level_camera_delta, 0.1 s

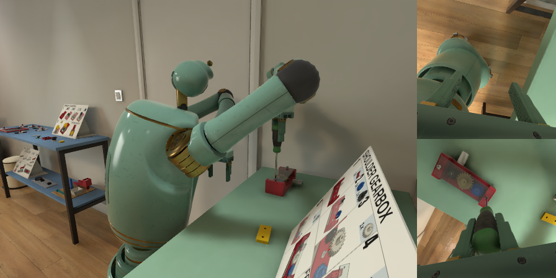R 244 181 804, 1 100 0, 22 0 -98, 29. L 38 369 915, -1 100 1, 82 1 -57, 75. Base. Camera 399, 0 22 98, 100 2 0

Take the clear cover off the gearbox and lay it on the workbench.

R500487500500500500491 L520472490500500500500 B500500500
